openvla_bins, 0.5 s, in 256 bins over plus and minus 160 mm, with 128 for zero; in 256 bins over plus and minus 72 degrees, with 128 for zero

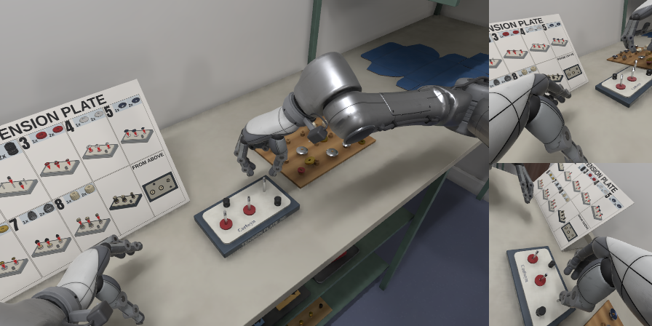R 37 13 685, 4 73 68, -96 -15 22, 29, tips 15 29 134, 25 74 135, 7 75 135, -11 43 71. L -186 201 564, 41 46 79, 32 74 -60, 104, tips 9 10 133, 25 -112 135, 6 -113 135, -11 -113 131. Base. Camera 601, -4 -73 -68

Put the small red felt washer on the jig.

176 95 161 128 134 134 71 127 126 128 128 128 128 128 127 128 128 128 129 128 128 128 128 128 128 255 128 128 128 128 128 128 128 128 128 128 128 128 128 128 128
